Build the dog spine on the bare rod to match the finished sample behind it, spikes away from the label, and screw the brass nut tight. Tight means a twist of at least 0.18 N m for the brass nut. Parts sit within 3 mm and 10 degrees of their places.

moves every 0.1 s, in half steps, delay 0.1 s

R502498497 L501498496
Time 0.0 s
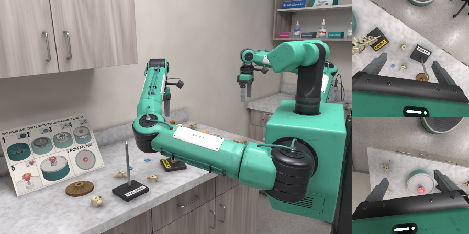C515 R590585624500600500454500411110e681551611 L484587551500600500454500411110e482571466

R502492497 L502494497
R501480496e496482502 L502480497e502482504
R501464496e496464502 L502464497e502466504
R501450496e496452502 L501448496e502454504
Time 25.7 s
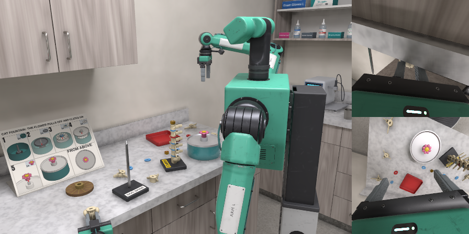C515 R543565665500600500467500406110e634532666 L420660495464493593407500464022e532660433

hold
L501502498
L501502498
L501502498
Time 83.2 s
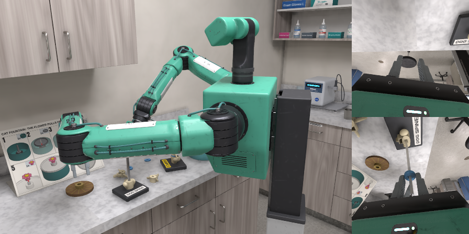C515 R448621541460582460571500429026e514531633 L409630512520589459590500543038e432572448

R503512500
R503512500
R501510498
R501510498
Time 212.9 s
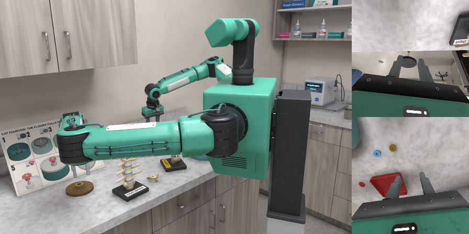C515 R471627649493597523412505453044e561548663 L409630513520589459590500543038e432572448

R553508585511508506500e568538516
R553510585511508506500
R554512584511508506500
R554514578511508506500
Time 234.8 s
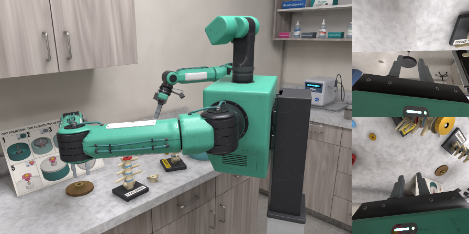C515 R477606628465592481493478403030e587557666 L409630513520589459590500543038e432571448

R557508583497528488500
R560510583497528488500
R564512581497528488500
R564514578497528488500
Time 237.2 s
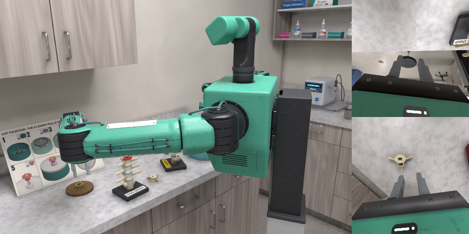C515 R555646718499599487402496481030e618568659 L409630513520589459590500543038e432571448

R524536508499512494500
R513518502
R506504499501502498500
R502496497
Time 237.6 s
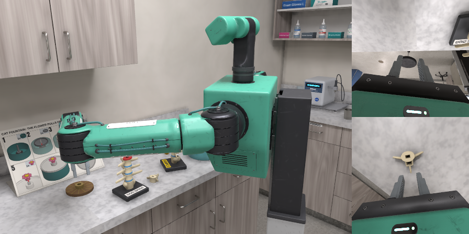C515 R560653720501599486401500488030e617568659 L409630513520589459590500543038e432571448

hold
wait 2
R500496497
R499496494
R499496494
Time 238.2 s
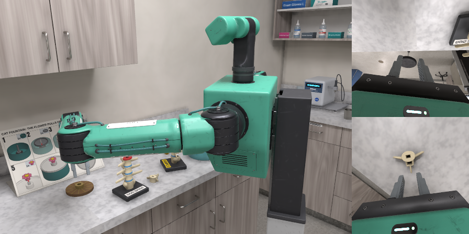C515 R560653720502599486401500488030e617568659 L409630513520589459590500543038e432571448

hold
hold
R501498498500500500496
R501504496
R501508496
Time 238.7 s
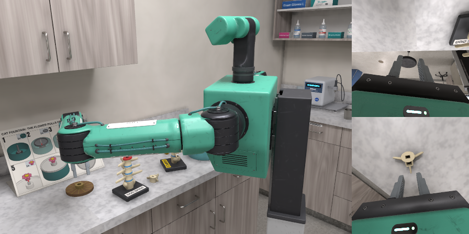C515 R559653719502599486401500488025e617568659 L409630513520589459590500543038e432571448

R501508496
R501508496
R499508494500502500496
R500508493
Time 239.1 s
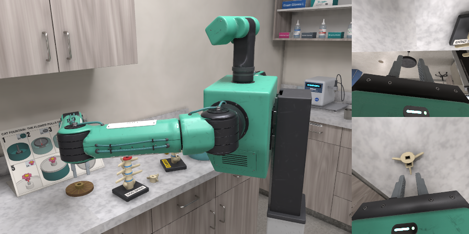C515 R559656719502599486401500488021e616568660 L409630513520589459590500543038e432571448

R502508494
R502510494
R499510494
R499508494
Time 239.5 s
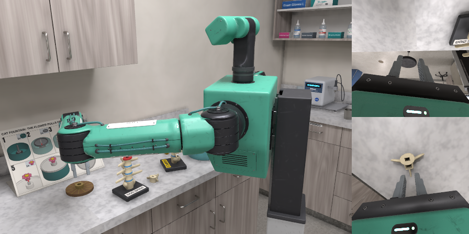C515 R559658718502599486401500489022e615568660 L409630513520589459590500543038e432571448

R502508494500500500503
R502508494
R501508496500500500495
R500508497
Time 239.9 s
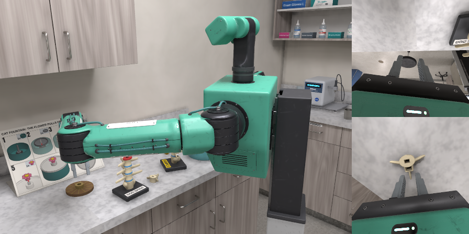C515 R559661717502599486401500489025e615568660 L409630513520589459590500543038e432571448

R502510497
R502510497
R501508496
R499508494
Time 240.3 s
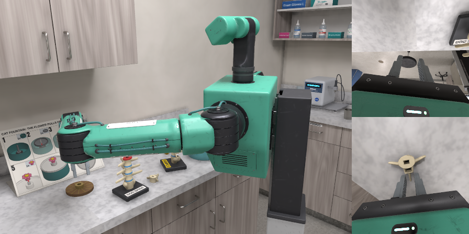C515 R559663717502599486401501489020e614568661 L409630513520589459590500543038e432571448

R499508494
hold
hold
hold
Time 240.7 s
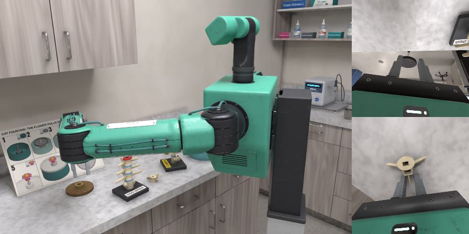C515 R559665717502599486401500489020e613569661 L409630513520589459590500543038e432571448

R502496497502500501480
hold
hold
hold
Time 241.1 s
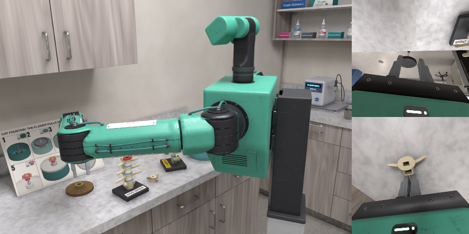C515 R559665717502599486401500489004e614569661 L409630513520589459590500543038e432571448

hold
hold
R501476498
R501450496
R498424493498500499500
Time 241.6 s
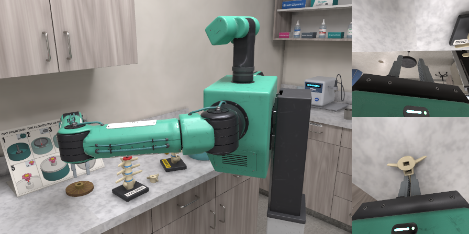C515 R559661717501599487401500489004e616568660 L409630513520589459590500543038e432571448

R488410489498498499500
R466414479500494500500
R444426465500492500500
R429438454500490500500
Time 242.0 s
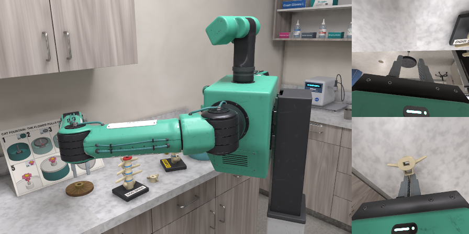C515 R552644713502599487401500486004e619567659 L409630513520589459590500543038e432571448

R423446449498490499500
R421452448498492499500
R420456447499492502500
R421460442499490502500
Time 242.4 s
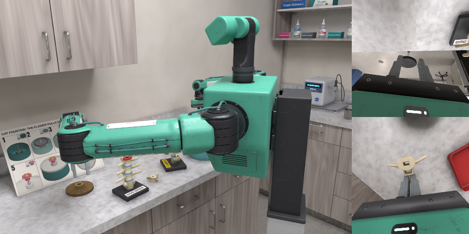C515 R536634703503599486402500479004e613567661 L409630513520589459590500543038e432572449

R423464439500490500500
R424468438500492500500
R425472436500492500500
R425474436499490502500e448490513 Le499502504
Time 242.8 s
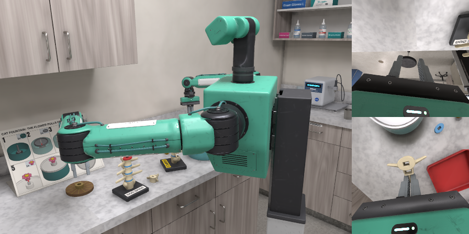C515 R519627691504599487404500473004e605567663 L409630513520589459590500543038e432571448

R427474434499490502500
R425474433500492500500
R424480432500492500500
R426484429500490500500
